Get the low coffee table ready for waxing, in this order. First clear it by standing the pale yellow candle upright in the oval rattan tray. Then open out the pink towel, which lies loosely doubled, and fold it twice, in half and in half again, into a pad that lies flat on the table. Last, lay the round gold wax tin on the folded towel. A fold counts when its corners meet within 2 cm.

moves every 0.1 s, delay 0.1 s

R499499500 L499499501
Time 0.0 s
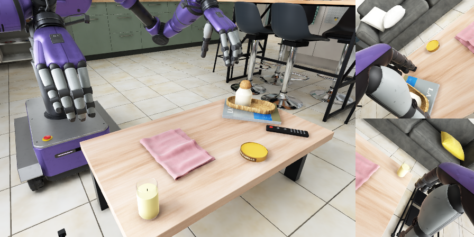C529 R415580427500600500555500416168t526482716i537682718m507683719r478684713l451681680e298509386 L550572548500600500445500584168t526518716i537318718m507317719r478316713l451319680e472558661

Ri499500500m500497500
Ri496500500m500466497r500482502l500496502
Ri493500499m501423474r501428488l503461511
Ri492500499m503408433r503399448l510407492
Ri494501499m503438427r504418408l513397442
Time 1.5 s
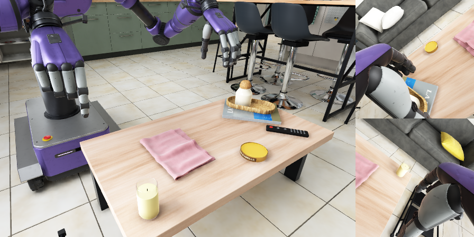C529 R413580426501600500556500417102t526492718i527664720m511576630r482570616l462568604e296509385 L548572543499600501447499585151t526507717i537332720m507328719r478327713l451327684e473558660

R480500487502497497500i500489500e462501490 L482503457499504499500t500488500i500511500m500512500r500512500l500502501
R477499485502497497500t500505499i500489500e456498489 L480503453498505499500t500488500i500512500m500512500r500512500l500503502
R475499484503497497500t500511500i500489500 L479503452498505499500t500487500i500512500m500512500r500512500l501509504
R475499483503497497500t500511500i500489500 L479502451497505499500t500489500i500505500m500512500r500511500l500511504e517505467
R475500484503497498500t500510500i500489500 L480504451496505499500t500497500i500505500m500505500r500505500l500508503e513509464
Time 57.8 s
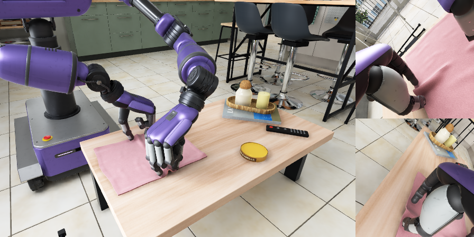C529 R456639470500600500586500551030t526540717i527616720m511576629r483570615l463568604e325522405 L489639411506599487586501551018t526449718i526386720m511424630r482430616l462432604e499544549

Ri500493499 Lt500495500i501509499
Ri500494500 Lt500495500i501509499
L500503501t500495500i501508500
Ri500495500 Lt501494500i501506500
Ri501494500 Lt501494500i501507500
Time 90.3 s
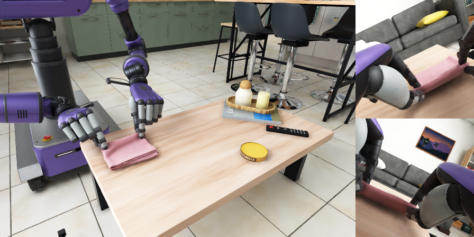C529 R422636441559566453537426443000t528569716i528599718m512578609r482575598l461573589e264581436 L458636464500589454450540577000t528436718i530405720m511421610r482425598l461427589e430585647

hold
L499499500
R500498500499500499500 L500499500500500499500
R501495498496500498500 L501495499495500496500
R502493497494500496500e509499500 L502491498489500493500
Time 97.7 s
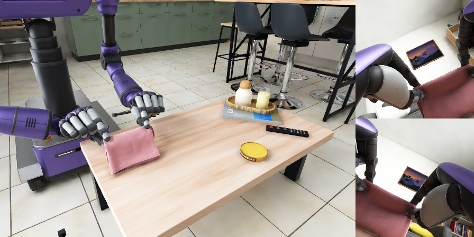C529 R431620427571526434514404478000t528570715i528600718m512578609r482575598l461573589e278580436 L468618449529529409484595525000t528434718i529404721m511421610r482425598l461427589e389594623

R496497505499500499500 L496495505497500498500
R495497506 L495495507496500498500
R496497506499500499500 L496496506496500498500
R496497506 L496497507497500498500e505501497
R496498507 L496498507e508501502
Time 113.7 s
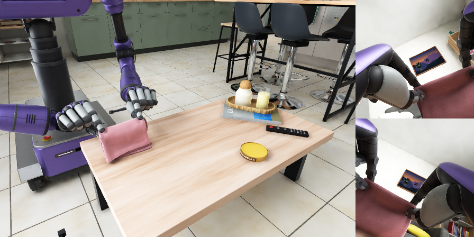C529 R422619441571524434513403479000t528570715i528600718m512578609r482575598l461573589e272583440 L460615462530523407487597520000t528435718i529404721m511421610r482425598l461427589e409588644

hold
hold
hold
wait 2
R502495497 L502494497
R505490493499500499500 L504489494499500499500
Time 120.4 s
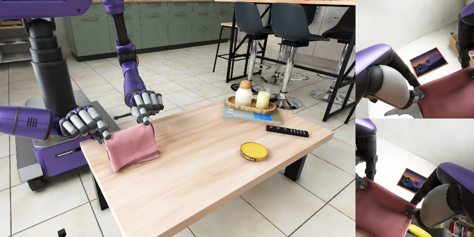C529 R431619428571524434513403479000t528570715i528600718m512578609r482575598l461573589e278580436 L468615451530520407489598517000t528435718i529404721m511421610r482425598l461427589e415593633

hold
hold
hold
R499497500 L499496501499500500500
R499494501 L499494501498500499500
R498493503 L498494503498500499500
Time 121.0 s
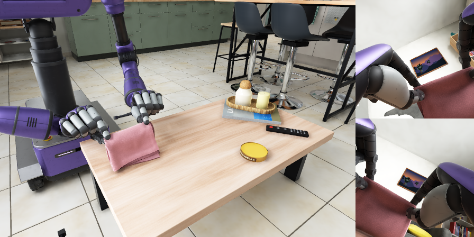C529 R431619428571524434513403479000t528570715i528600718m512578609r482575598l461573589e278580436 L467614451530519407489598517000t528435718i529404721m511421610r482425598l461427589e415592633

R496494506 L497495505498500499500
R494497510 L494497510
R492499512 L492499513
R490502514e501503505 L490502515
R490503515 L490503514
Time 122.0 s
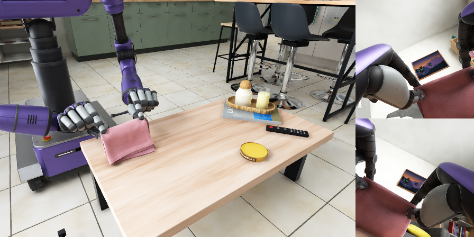C529 R425619439571524434513403479000t528570715i528600718m512578609r482575598l461573589e274582439 L461615461531517406490598515000t528435718i529404721m511421610r482425598l461427589e411590641

R500499500
hold
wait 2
R502495497 L501495497501500500500
R504491494 L503490494
R505489492 L505487493502500501500
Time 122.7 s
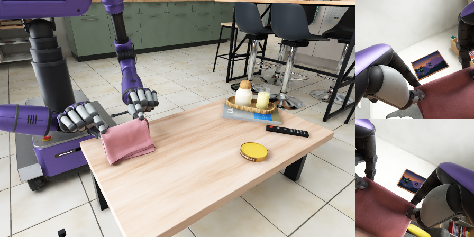C529 R425619439571524434513403479000t528570715i528600718m512578609r482575598l461573589e274582439 L461615461530517406490598515000t528435718i529404721m511421610r482425598l461427589e411590641

R503491494 L505490494
R500495499 L501494499501500501500
R497499504 L498499504
R495501508 L495502509
R494502509 L494503509
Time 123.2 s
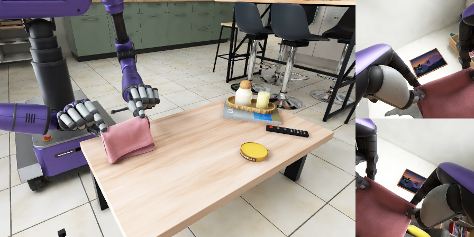C529 R426616436571524434514403479000t528570715i528600718m512578609r482575598l461573589e274581437 L462611459530521407488598518000t528435718i529404721m511421610r482425598l461427589e411590642

R494503509 L494503509
R494504510e503502505 L494504509
R493505511 L493506512
R492505512 L492506513
R494503509 L494504509
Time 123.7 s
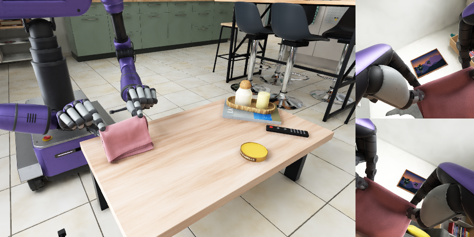C529 R423618441571524434513403479000t528570715i528600718m512578609r482575598l461573589e273582440 L459614464530520407488598518000t528435718i529404721m511421610r482425598l461427589e409588645

hold
R500499500
hold
hold
hold
R502497497 L502496497
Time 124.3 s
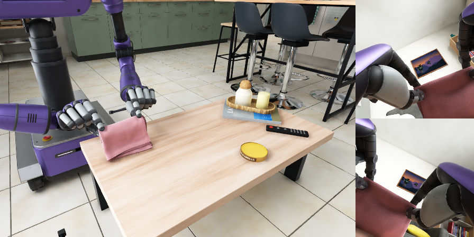C529 R422619443571524434513403479000t528570715i528600718m512578609r482575598l461573589e273583441 L458615466530520407488598517000t528435718i529404721m511421610r482425598l461427589e408588646

R504495494 L505494493
R505494492 L507492490501500500500
R504495493 L507493490502500501500
R504496493 L506493490502500501500
R504497493 L506494491502500501500
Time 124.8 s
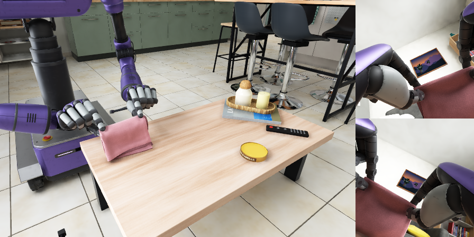C529 R423617440571524434513403479000t528570715i528600718m512578609r482575598l461573589e273582439 L460613462530522407488597519000t528435718i529404721m511421610r482425598l461427589e410588644

R504497494 L505495492
R503497496 L504496494
R501498498 L502498497
hold
hold
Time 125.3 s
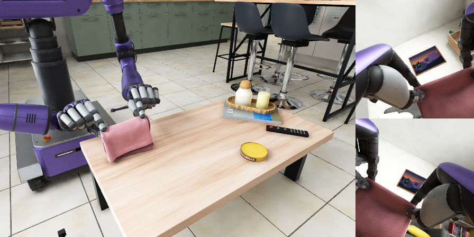C529 R425616437571524434513403479000t528570715i528600718m512578609r482575598l461573589e274582438 L463611458529524407487597521000t528435718i529404721m511421610r482425598l461427589e411589642

hold
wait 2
R498501502 L499502502
R497503504 L498506503
R496505507 L497509505
R495506508 L496509507
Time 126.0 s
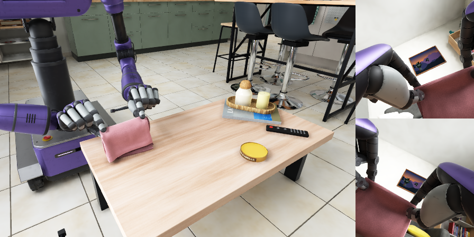C529 R425617438571524434513403479000t528570715i528600718m512578609r482575598l461573589e273582439 L463612459529524407487597521000t528435718i530404721m511421610r482425598l461427589e411589642

R494506508e503502505 L494508510e501500500
R494505508 L493508511e500500501
R495504508 L493508511e499500502
R495503508501500501500 L493507510e499500501
R497501505 L496504506e501500498
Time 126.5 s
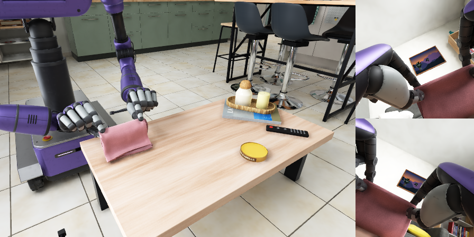C529 R422621442571524434513403479000t528570715i528600718m512578609r482575598l461573589e273583441 L460617463530523407487597520000t528435718i530404721m511421610r482425598l461427589e409588645

Le502501496
L500499500
hold
hold
hold
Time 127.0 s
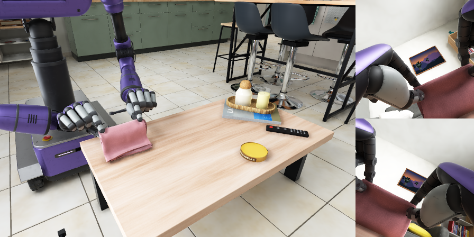C529 R421621443571525434514403478000t528570715i528600718m512578609r482575598l461573589e273584442 L459619465530523407487597520000t528435718i529404721m511421610r482425598l461427589e409588646

R502495498 L502493497
R504492495 L504488493
R505489492 L506485490
R505490491499500499500 L506486491
R505490491 L507486491
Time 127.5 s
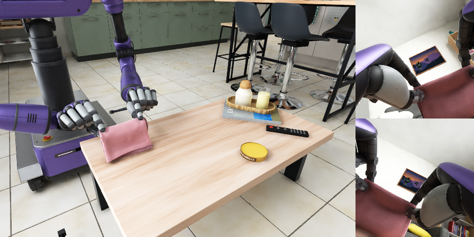C529 R423619441571525434514403478000t528570715i528600718m512578609r482575598l461573589e273583440 L460615462529524407487597521000t528435718i529404721m511421610r482425598l461427589e410588645

R505491492 L506488491
R505492493 L505491493
R504494494 L504493494
R502497496 L503497496
R500500498 L502500498
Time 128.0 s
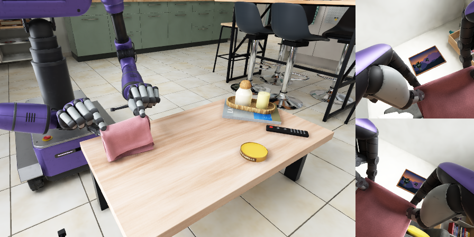C529 R426615437571524434513403479000t528570715i528600718m512578609r482575598l461573589e274581437 L463610458529524407487597521000t528435718i529404721m511421610r482425598l461427589e411589642

R500503500 L500504500
R500504501 L500505500
R499505502 L499507501
R498505502 L498508502
R497506504e504501503 L497509505
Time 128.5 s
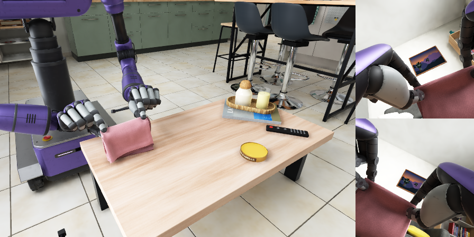C529 R426617437571523434513403479000t528570715i528600718m512578609r482575598l461573589e274582438 L464612457530523407487597520000t528435718i529404721m511421610r482425598l461427589e412590641

R497506505 L497508506
R495506507 L495508508
R495505509 L494507509
R496502507 L496504507
hold
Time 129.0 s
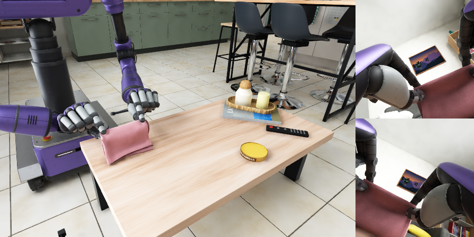C529 R424620440571524434513403479000t528570715i528600718m512578609r482575598l461573589e274583440 L462617460530523407487597520000t528435718i529404721m511421610r482425598l461427589e411589642

L500499500
R500499500
hold
R499499501 L498499502
R496499506500500501500 L495499507
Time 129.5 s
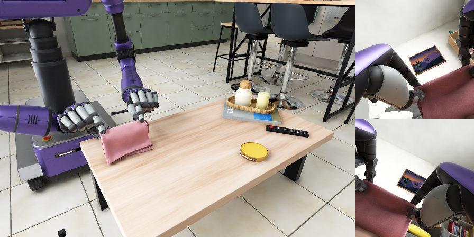C529 R424621440571524434513403479000t528570715i528600718m512578609r482575598l461573589e274583441 L461617461530523407487597520000t528435718i529404721m511421610r482425598l461427589e411589642

R493500510501500501500 L493500511
R492500512502500501500 L492501513501499501500
R493502511503500502500 L492503513503499502500
R494504510504500503500 L492505512507500505500
R494506508506500504500e495501500 L493507511511500507500
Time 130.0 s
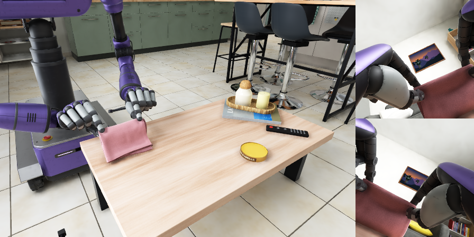C529 R421622445570529435516405475000t528570715i528600718m512578609r482575598l461573589e271584442 L458619467530528409484596524000t528435718i530404721m511421610r482425598l461427589e407587648

R496506505507500504500 L495507508512500508500
R497506504507500504500 L496506506512500508500
R497505504506500504500 L496506506511500507500
R497505505506499504500 L496505506511500507500
R497507504507499505500 L497506505512499508500
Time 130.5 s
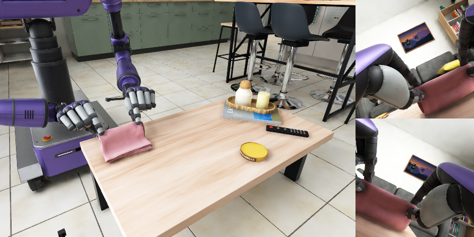C529 R419626448567542439523410463000t528569715i528599718m512578609r482575598l461573589e267585442 L455625471523552418471584545000t528435718i530405721m511421610r482425598l461427589e401582657

R497507504508500505500 L498506504513499508500
R497506504508500505500 L497506505513499508500
R497506504507500504500 L497506505512499507500
R498506504505500504500 L497506504511500506500
R498506503504500503500e500498498 L499505503509499505500
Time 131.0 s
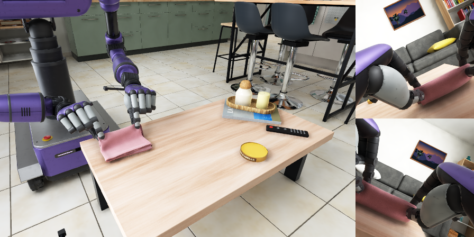C529 R417631450564555446531418452000t528569716i528599718m512578609r482575598l461573589e263585442 L453630473514571431460568562000t528435718i530405720m511421610r482425598l461427589e390581657

R498504502505500503500e500498497 L499504502508499505500
R498505502505500503500 L499506502509499505500
R498506502506500504500 L499507501510500506500
R499505502506500504500 L499506500510500506500
R499502501504500503500 L501502500
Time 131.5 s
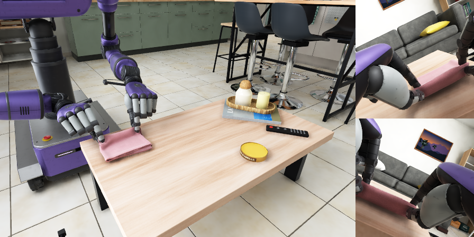C529 R416636452559565453536426443000t528569716i528599718m512578609r482575598l461573589e261585442 L452635475504585447453549574000t528436718i530405720m511421610r482425598l461427589e383583651

hold
hold
L499500501
L499500501500500500500t500481494i502520493m500500501l500500501e506503496
L498498503t500490496i501510496m500501503r500501503l501502503e508502500
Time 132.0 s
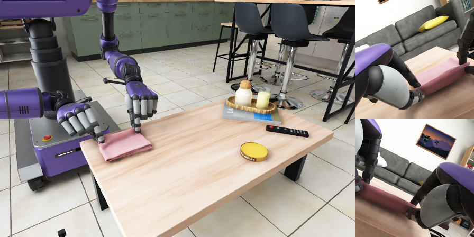C529 R416636452558567454537428441000t528569716i528599718m512578609r482575598l461573589e261585442 L452636475503586450452545575000t527436718i530405720m511421610r482425598l461427589e382584648

L497497505t500503499i498489501m500501509r500502506l502503510e509501502
L496497506t499510499i498488499m499502517r500502511l501503509e509500504
L496496506t499511500i497485499m499502514r500502508e508500504
L496496507t499509500i498489499r500501504l501500503e505500503
L495496507t500502500i499494500m500500503r500500504l501500503e502500502
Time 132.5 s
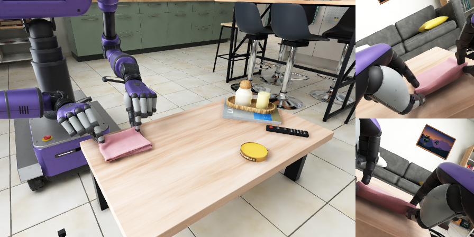C529 R416636452558567454537428441000t527569716i528599718m512578609r482575598l461573589e261585442 L450634478503586450452545575012t526446717i527392719m511423628r482428609l461431599e384583652

L495497508i500499500m500500502r500500504l501500503
L495496508r500500504l501500503
L495495508r500501503l501500502
L495493507l501501502
L496491506
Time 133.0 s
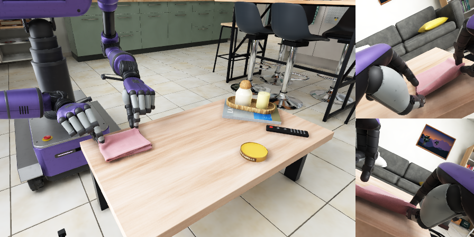C529 R416636452558567454537428441000t527569716i528599718m512578609r482575598l461573589e261585442 L448632482503586450452546575014t526447717i527389719m511423630r482429615l462431603e383580656

L497489504501500501500m499500500r500501501
L499485500503500503500e512507491
L503483495507501504500i501500500e529514485
L509481488511503504500m499500500e555523475
R500500501 L513482483513506504500
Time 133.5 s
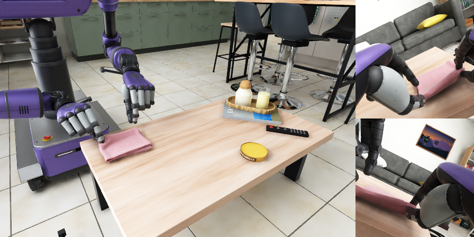C529 R416636452558567454537428442000t527569716i528599718m512578609r482575598l461573589e261584442 L448626482499590456450538578014t526447717i528390719m510423630r483430616l463432604e385581656

L518487478513509502500e567528449
L521491474512512499500m499500500e558526439
L522495471511514498500i501500500e562520440
L522498471510514497500m498501500
L523498471509514496500i501500500
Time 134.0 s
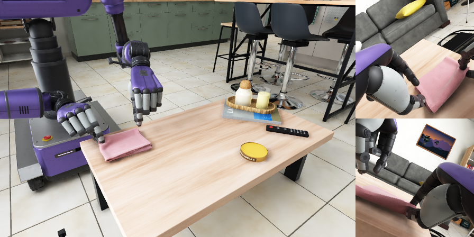C529 R416636452558567454537428441000t527569716i528599718m512578609r482575598l461573589e261585442 L457622471493597478467518592014t526447717i529390719m509423630r483430616l463432604e415593632

L521500472508514495500i501499500m498501500
L520502474507512495500m498500499
L517506477506510496500m498500499
L514509480504508497500i500499500m498500499
L511512483503507498500i500499500
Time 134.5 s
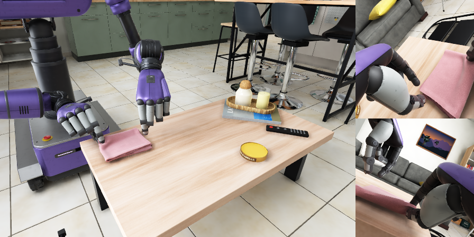C529 R416636452558567454537428441000t527569716i528599718m512578609r482575598l461573589e261585442 L467625458498600496490504599013t526447717i531391719m507423630r483430616l463432604e446591609

L507511487502505498500i501498500m498501500
L505508490500503498500m497501500
L502504495499501499500i501498501
Li501498501m497500499
hold
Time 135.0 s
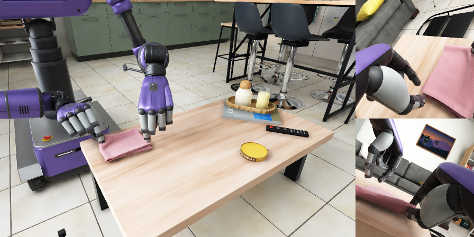C529 R416636452558567454537428441000t527569716i528599718m512578609r482575598l461573589e261585442 L470630453500600501497499600013t526447717i534391719m504424631r483430616l463432604e453589599

hold
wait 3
L499499500
hold
hold
L500500500
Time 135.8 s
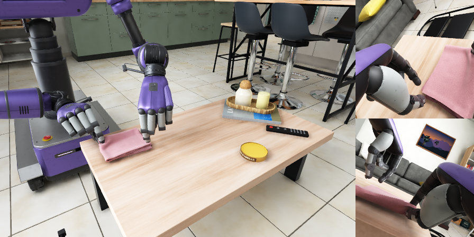C529 R416636452558567454537428441000t527569716i528599718m512578609r482575598l461573589e261585442 L470630453500600500497500600013t526447717i536391719m503423630r482430616l463432604e452590600

L500504499499499500500
L500509499497498500500
L499512500497497500500
L500512499497497499500e486505502
L500510499497498499500
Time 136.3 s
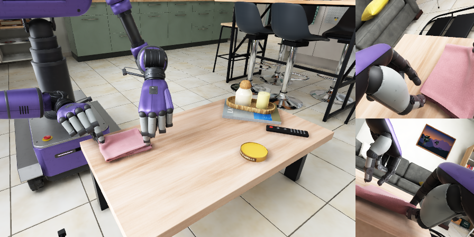C529 R416636452558567454537428441000t527569716i528599718m512578609r482575598l461573589e261585442 L470634452500600497493503600013t526447717i536391719m503423630r482430616l463432604e450591602

L499508500
L500503500498499499500
L499500500499499500500
Li497498500m500501500
Li496498500m501500500
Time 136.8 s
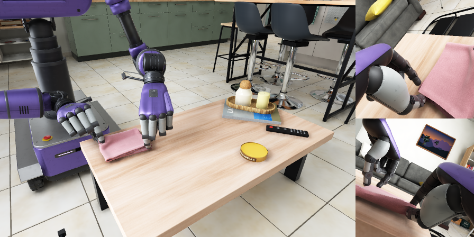C529 R416636452558567454537428441000t527569716i528599718m512578609r482575598l461573589e261585442 L470637451500600494491506599013t526447717i535391719m503423630r482430616l463432604e446592604

L500500501m502500500
L501501502i496499500m502500500
L501503503500501500500i496500500m502500500
L500504502m502500500
L500505501i497501500
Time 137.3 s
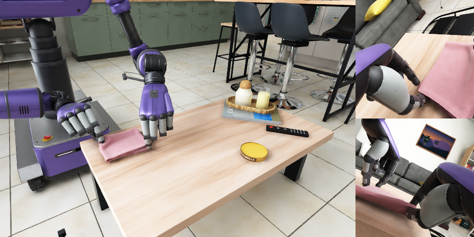C529 R416636452558567454537428441000t527569716i528599718m512578609r482575598l461573589e261585442 L470638452500600494492506600014t526447717i531389720m507424630r482430616l463432604e446592605

L499505500
L499505500i499501500m501499500
L500504501i499501500
L500505501
hold
